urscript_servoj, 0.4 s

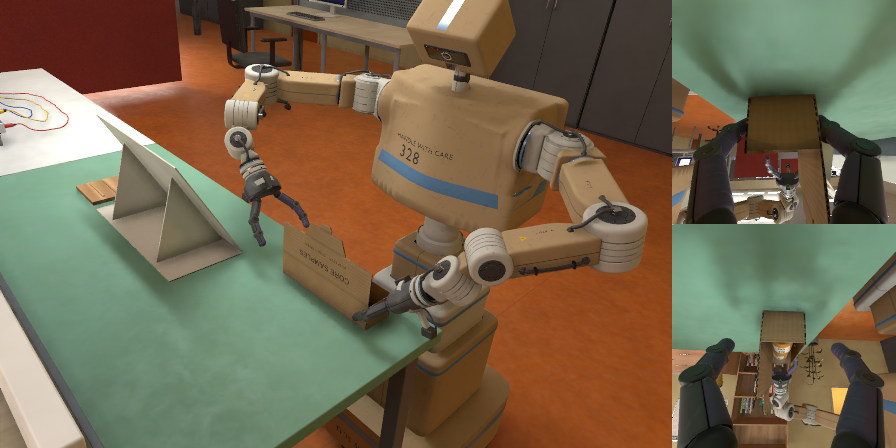R joints 98 49 -100 97 -45 30 -31, 433 -155 79, -1 72 -70, -100 -1 0, 115, tips 0 -67 146, 0 65 147. L joints 90 45 -100 94 -41 26 -34, 433 134 31, 0 -72 -69, 100 0 0, 67, tips 0 41 146, 0 -43 147. Torso joints 381. Base. Camera 1090 654 695, -62 -61 -49, -72 69 6
servoj([1.7097, 0.8474, -1.7471, 1.6868, -0.7834, 0.5317, -0.5421]) # right
rq_move(22) # right
set_thumb([0.000, -0.067, 0.146]) # right
set_index([0.000, 0.065, 0.147]) # right
servoj([1.5711, 0.7903, -1.7369, 1.6437, -0.7164, 0.4466, -0.5898]) # left
rq_move(119) # left
set_thumb([0.000, 0.041, 0.146]) # left
set_index([0.000, -0.043, 0.147]) # left
set_torso([0.381])
set_base([0.000, 0.000, 0.0000])

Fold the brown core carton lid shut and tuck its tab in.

servoj([1.7273, 0.8831, -1.7221, 1.7803, -0.7662, 0.4526, -0.5316]) # right
rq_move(52) # right
set_thumb([0.000, -0.057, 0.146]) # right
set_index([0.000, 0.056, 0.147]) # right
servoj([1.5706, 0.7925, -1.7387, 1.6439, -0.7184, 0.4422, -0.5898]) # left
rq_move(148) # left
set_thumb([0.000, 0.015, 0.140]) # left
set_index([0.000, -0.002, 0.136]) # left
set_base([0.000, 0.000, 0.0001])
